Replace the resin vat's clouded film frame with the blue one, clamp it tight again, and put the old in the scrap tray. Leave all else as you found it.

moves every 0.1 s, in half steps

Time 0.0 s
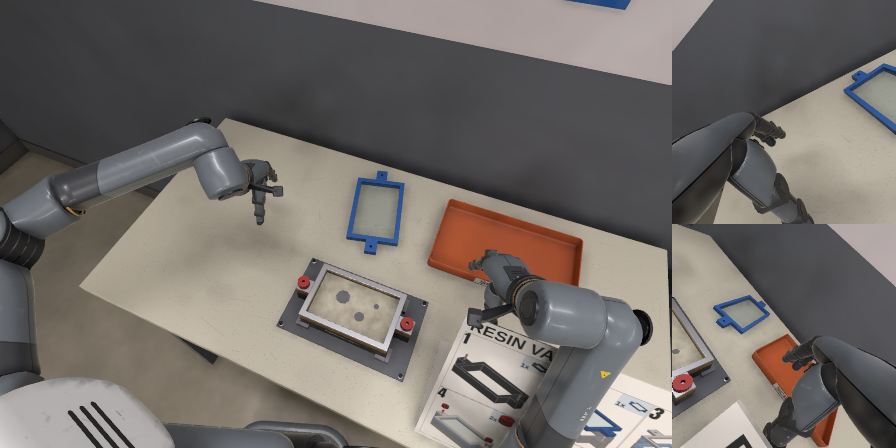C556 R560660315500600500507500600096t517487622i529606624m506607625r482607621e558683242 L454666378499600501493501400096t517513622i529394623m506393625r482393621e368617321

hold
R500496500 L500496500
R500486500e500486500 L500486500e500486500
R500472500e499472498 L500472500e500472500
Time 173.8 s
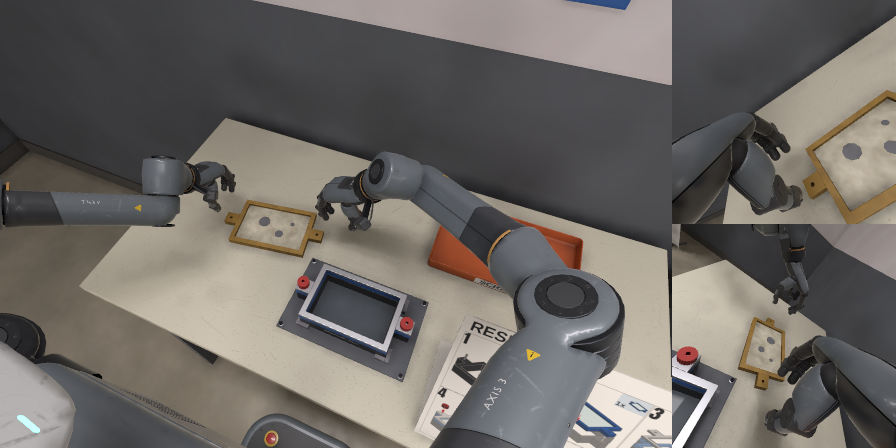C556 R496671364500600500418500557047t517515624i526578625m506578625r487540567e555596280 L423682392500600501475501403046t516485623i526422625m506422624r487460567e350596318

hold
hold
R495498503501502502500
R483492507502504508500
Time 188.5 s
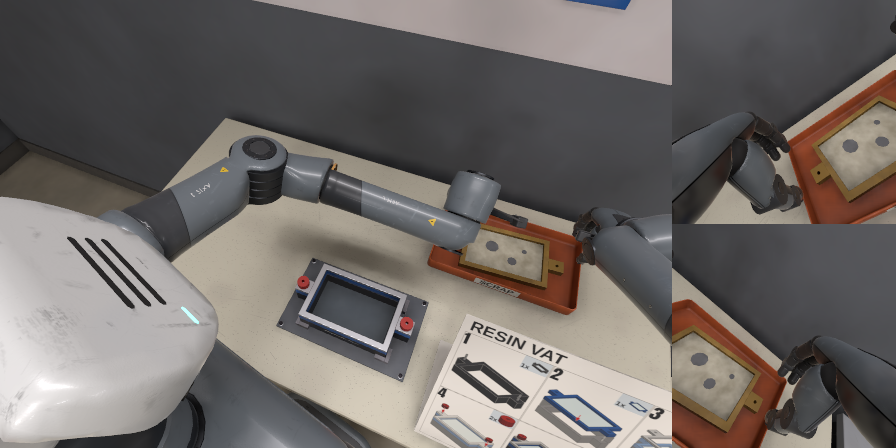C556 R619670345500600500534500594046t517516623i526578625m506578625r487540567e582584247 L564670365499600501466501406046t517485624i526422625m506422625r487460567e464614352

hold
hold
hold
hold
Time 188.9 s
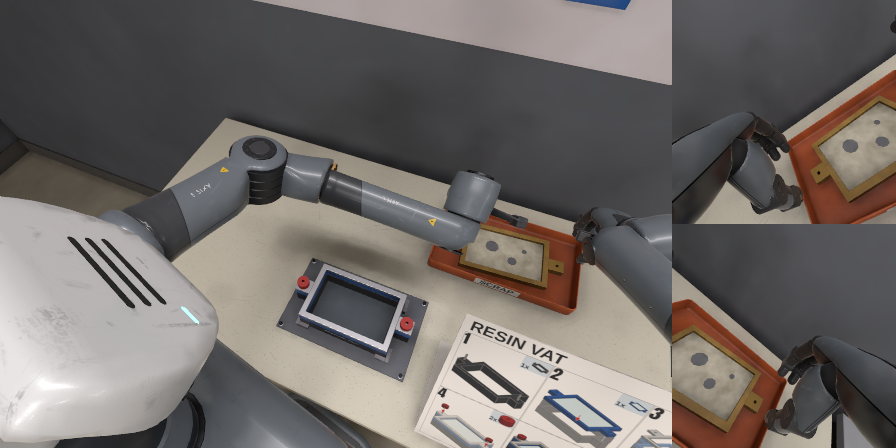C556 R619670345500600500534500594046t517516623i526578625m506578625r487540567e582584247 L564670365499600501466501406046t517485624i526422625m506422625r487460567e464614352

done
